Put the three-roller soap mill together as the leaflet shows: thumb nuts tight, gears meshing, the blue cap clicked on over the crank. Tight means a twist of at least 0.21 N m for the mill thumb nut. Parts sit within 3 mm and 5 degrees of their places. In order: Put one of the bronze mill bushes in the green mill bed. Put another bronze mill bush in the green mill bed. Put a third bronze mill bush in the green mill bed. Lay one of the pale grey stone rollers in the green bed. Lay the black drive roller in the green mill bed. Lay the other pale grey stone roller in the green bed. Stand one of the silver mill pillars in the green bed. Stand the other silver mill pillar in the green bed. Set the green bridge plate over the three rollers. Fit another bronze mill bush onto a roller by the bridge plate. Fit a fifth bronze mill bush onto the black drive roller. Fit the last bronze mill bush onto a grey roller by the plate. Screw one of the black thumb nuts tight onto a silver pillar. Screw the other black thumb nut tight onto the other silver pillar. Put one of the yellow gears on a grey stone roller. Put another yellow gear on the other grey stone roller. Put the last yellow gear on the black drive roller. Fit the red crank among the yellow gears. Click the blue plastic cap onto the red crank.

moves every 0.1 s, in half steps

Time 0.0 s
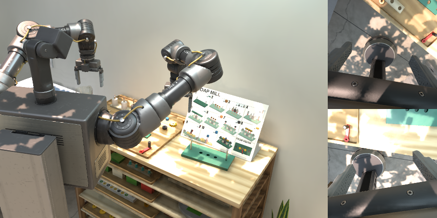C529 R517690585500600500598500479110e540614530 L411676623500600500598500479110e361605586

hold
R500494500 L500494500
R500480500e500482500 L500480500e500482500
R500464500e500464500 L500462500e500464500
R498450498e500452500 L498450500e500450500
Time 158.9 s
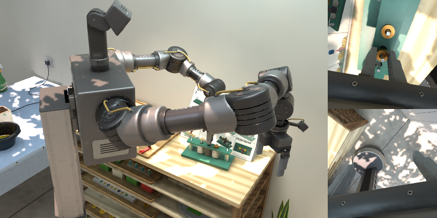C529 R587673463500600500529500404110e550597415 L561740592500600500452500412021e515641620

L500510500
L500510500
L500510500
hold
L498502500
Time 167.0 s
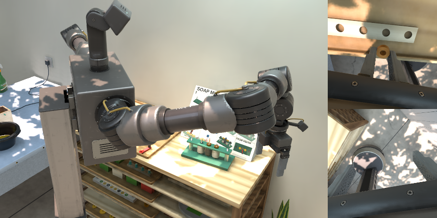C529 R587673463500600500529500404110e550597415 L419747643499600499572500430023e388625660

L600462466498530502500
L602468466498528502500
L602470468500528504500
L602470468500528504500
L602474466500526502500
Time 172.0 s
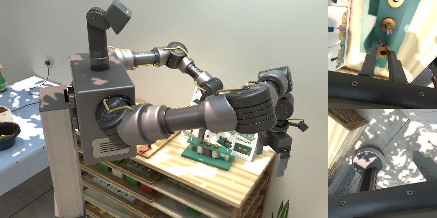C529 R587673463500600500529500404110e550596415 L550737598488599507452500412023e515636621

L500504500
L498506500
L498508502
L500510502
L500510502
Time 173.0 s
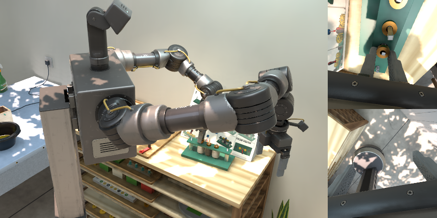C529 R587673463500600500529500404110e550596415 L550742598488599507452500412023e515639620

L500504500
hold
L500504500
hold
L500506500
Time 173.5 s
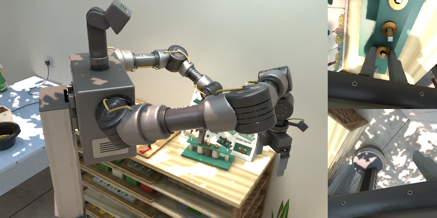C529 R587673463500600500529500404110e550596415 L550742598488599507452500412023e515639620

L500508500
L500500500
hold
hold
hold
hold
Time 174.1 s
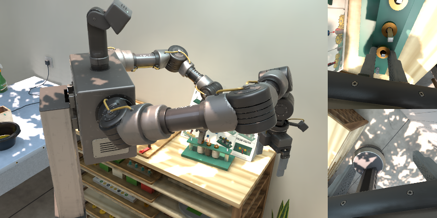C529 R587673463500600500529500404110e550596415 L550742598488599507452500412023e515639620

hold
hold
L500498500
L500496500
L500496500498500496500
L500496500495500490500
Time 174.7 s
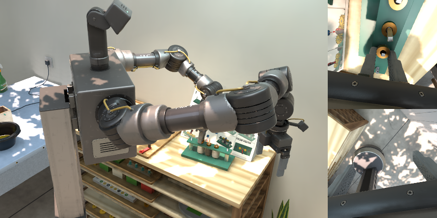C529 R587673463500600500529500404110e550596415 L550742598489599506452500412023e515639621

L500498502495500490500
L500500502496500494500
L500504500
hold
L500504498
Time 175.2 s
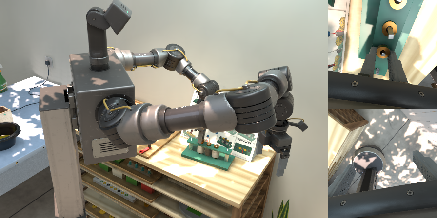C529 R587673463500600500529500404110e550596415 L550742598494600504452500412023e512639625

hold
L500506500
L500508500
L500508500
hold
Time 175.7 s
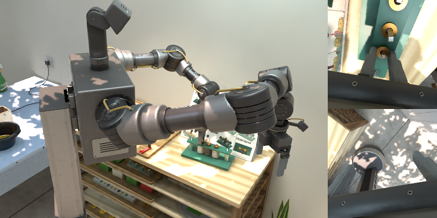C529 R587673463500600500529500404110e550596415 L550744598494600504452500412023e513640624

hold
L498500500500500500514
L498500500500500500512
hold
L500500500
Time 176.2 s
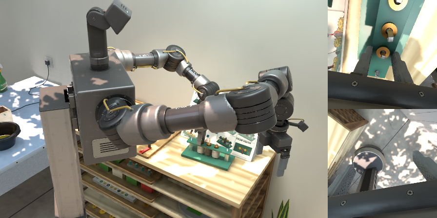C529 R587673463500600500529500404110e550596415 L550744598494600504452500412037e512640624

hold
L500488500
L498472502
L489458513
L476452527498498500504
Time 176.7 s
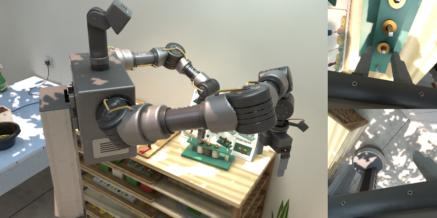C529 R587673463500600500529500404110e550596415 L549739599494600504452500412035e511637626

L459460550498498498500
L444478573498498498507e444474575
L433496586498498498500
L433506592
L433514592498500498500
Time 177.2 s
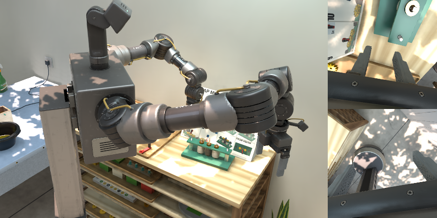C529 R587673463500600500529500404110e550596415 L536734617496600502453500412042e496632645

L435518588498500498500
L437522589500498498500e423504556
L439524589500498498505e427504548
L439526587498498498500e421514546
L437530587498498498497e415528543
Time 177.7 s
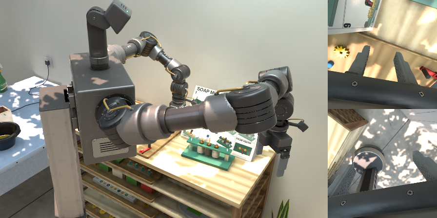C529 R587673463500600500529500404110e550596415 L519740640498600501454500411047e476634659

L439532585
L441534579500500498500
L452536563500500498500
L465536544500498498500
L481532525500498498500
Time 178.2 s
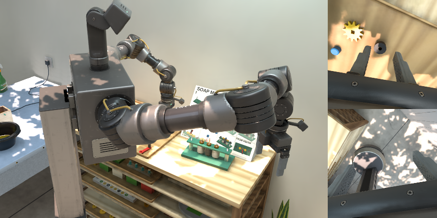C529 R587673463500600500529500404110e550596415 L506749658499600500455500411043e461640665

L491524510
L498514502
hold
hold
L500508498500506500500
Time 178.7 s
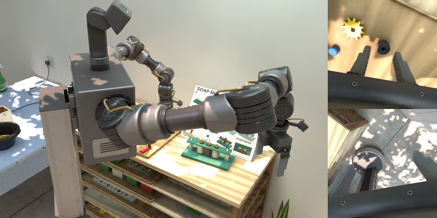C529 R587673463500600500529500404110e550596415 L505752659500600500455500411043e460642665

L500516498500512500500
L498524500500518500500
L498526502500522500500e502520496
L500526500500520500500e500522496
L498522500500514500500e502516496
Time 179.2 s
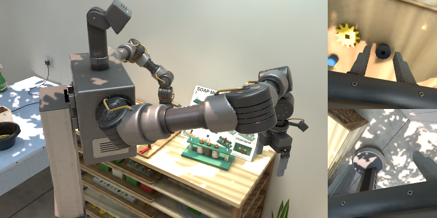C529 R587673463500600500529500404110e550596415 L505758659500600500442500418043e461646664

L498516500500508500500
L498510500
hold
hold
L500500500500500498474
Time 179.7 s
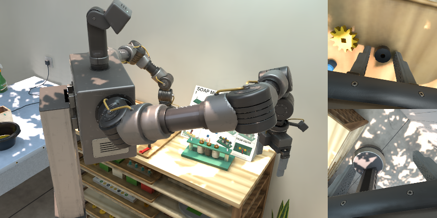C529 R587673463500600500529500404110e550596415 L505760659500600500439500420043e462647664

hold
L498500500500500500500
hold
hold
hold
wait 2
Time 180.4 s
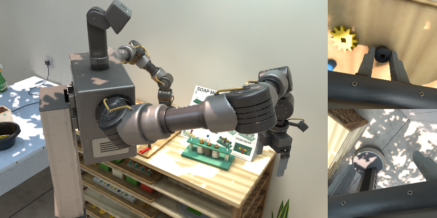C529 R587673463500600500529500404110e550596415 L505761659500600500439500421028e461647664

L502486498
L504470494
L517456481500498500500
L532450466
L551446447500496500500
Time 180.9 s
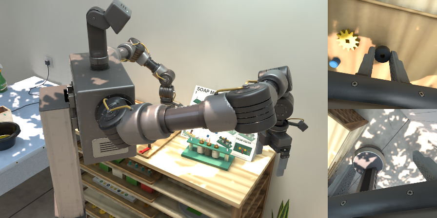C529 R587673463500600500529500404110e550596415 L508753655500600500440500420028e462643665

L566444434500496500500
L574450426500496502500e572478472
L576458422500496502500e580482464
L579464420500496500500e580482458
L579466418500496500500
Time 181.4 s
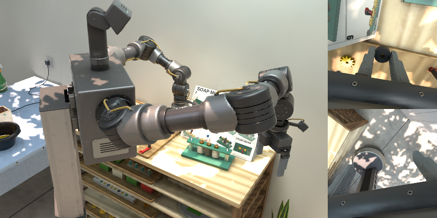C529 R587673463500600500529500404110e550596415 L526741637500600500443500418028e479638657

L581466418500496500500
L581470418500496500500
L581470420500496500500
L579474420
L581476418500496500500
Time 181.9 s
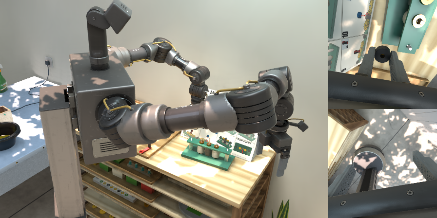C529 R587673463500600500529500404110e550596415 L547733616500600500446500416028e499637641

L581480416e571492414
L581482414500496498500e571490408
L579484412500496498500
L579486412500496498500
L579488414500496500500
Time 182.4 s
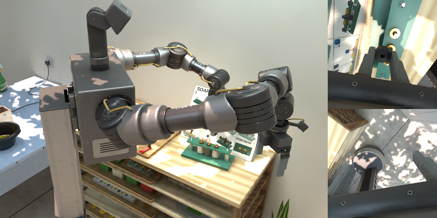C529 R587673463500600500529500404110e550596415 L568729594500600500449500414028e517636617

L576498422500496500500
L566510436500496498500
L542528458500496498500
L517538483
L504536500
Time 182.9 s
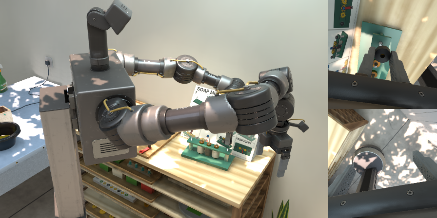C529 R587674462500600500529500404110e550596415 L581733580500600500452500412028e524642591

L502520506
L500508504
hold
hold
L500500500
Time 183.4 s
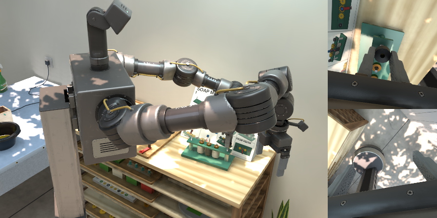C529 R587673463500600500529500404110e550596415 L581736580500600500452500412028e524644589

L498504502
L498508502
L498508502
L500508502
L500508502
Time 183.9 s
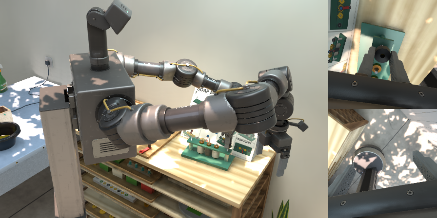C529 R587673463500600500529500404110e550596415 L581737581500600500452500412028e524645589

L500508500
hold
L498504500
hold
L498504502
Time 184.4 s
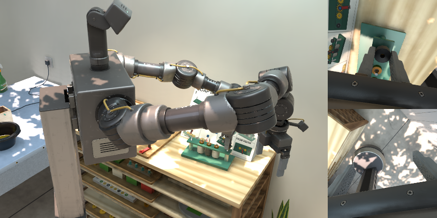C529 R587673463500600500529500404110e550596415 L581739581500600500452500412028e524646589

hold
L500504500
L500506500
L498508500
L500508500
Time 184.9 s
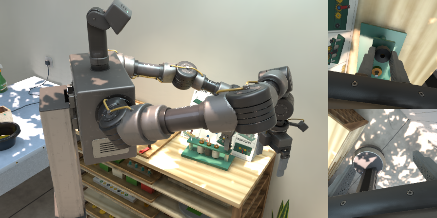C529 R587673463500600500529500404110e550596415 L581740581500600500452500412028e524648588

L500508500
hold
hold
L500502500500544500500
L500502500500586500500
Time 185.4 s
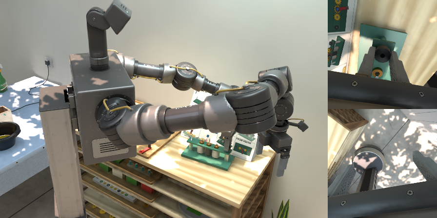C529 R587673463500600500529500404110e550596415 L581741581500600500443500418027e524648587

L500502500500608500500
L500502500502610500500
L500502500502610500500e502492498
L500502500500610500500e500502498
L500502500500610500500
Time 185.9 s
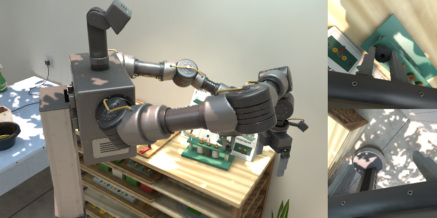C529 R587673463500600500529500404110e550596415 L581741581500600500400500500027e524645588

L500502498500610500500e500502496
L500502498500608500500e500506494
L500502500500610500500e500506496
L500502500500610500500e500502498
L500502500500608500500e500502498
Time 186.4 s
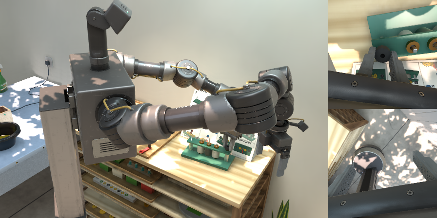C529 R587673463500600500529500404110e550596415 L582741581500600500444500583027e525645587

L500502500500610500500e498502500
L500502500500610500500e498502500
L498502500500610500500e500502502
L498502500500608500500e500500502
L498502500500608500500e502500502
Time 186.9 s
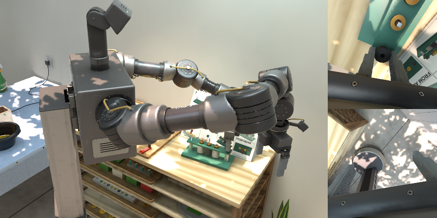C529 R587673463500600500529500404110e550596415 L582741581500600500537500593027e525645587

L498502500500610500500e502500502
L498502500500610500500e500502502
L498502500500610500500e502500502
L498502500500608500500e500498504
L498502502500606500500
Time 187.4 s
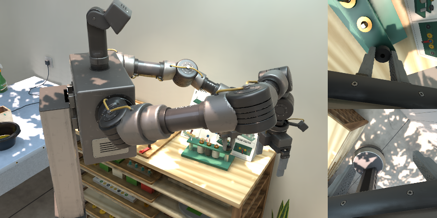C529 R587673463500600500529500404110e550596415 L581741580500600500598500521027e525644588

L498502502500584500500
L498502502500558500500
L500502502500530500500
hold
hold
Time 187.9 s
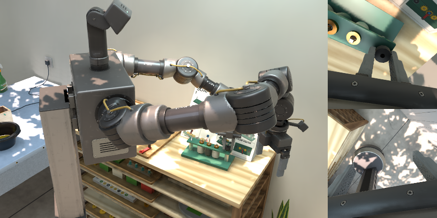C529 R587673463500600500529500404110e550596415 L581741580500600500597500475027e525642588

L500502502500498500514
L500502502500498500511
hold
L500500500
L500500500500492500500
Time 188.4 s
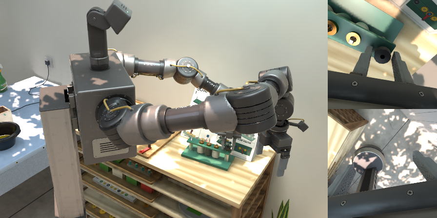C529 R587673463500600500529500404110e550596415 L581741581500600500597500476038e525642588

L500498498500456500500
L500498498500418500500
L502500502500396500500
L502500502500392500500
L500500500500390500500
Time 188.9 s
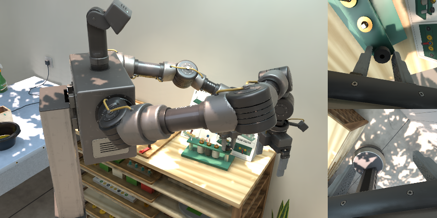C529 R587673463500600500529500404110e550596415 L582741580500600500591500542038e524646587

L500500500500390500500
L498500500500392500500
L498500502500390500500
L498500502500392500500e499512488
L498500500500392502500e499504488
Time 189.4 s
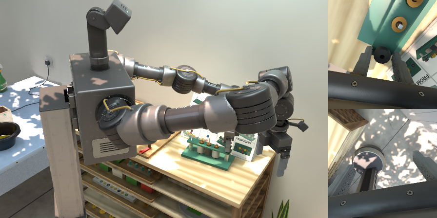C529 R587673463500600500529500404110e550596415 L581741581500600500515500599038e524651584

L500500500500392500500e500502496
L500500500500392500500e502498504
L500500502500390500500e500498504
L498498500500390500500e500500502
L498498500500390500500e500502500
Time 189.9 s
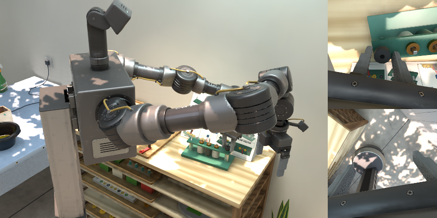C529 R587673463500600500529500404110e550596415 L581741581500600500427500569038e524651584

L498500500500390500500e500500500
L500500500500392500500e502500498
L500500500500390500500e502500498
L500500500500388500500e500502496
L500498500500390500500e500500496
